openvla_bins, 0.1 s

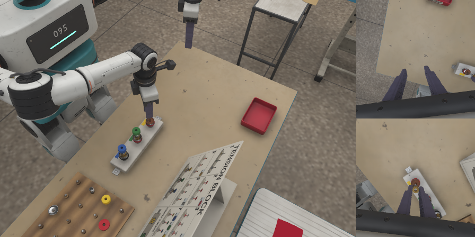R -104 -24 993, -3 56 82, 31 79 -53, 18. L 41 -292 1043, -3 56 83, -11 82 -56, 50. Base. Camera 915, 3 -56 -83

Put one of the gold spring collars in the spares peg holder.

120 132 120 128 128 128 27 128 128 128 128 128 128 100 128 128 128
